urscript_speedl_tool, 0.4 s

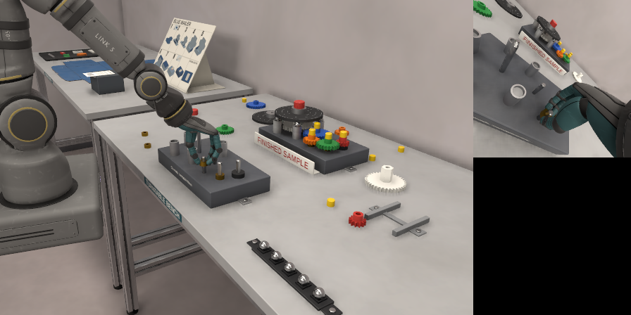R -74 384 879, 0 100 0, 95 0 30, 12, tips 13 27 104, 18 53 105, 4 50 105. Base. Camera 457, 0 40 92, 100 0 0

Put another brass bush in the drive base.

speedl(in_tool([0.000, 0.000, 0.023, 0.00, 0.00, 0.00]), a=5)
rq_move(255)
set_thumb([0.000, 0.000, 0.000])
set_index([0.000, 0.000, 0.000])
set_middle([0.000, 0.000, 0.000])
set_base([0.000, 0.000, 0.000])
